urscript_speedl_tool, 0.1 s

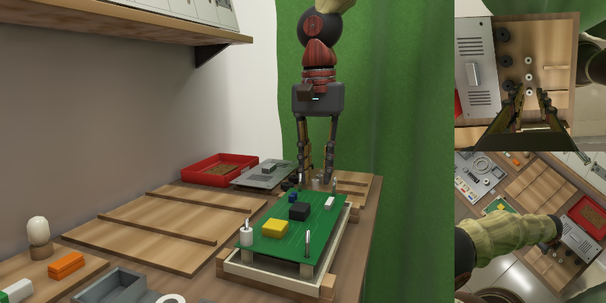R 175 194 630, 1 100 -1, 88 -1 -47, 27. Camera 1056, -1 22 97, 100 3 0

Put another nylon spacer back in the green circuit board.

speedl(in_tool([-0.001, 0.004, 0.012, 0.00, 0.00, 0.00]), a=5)
rq_move(202)
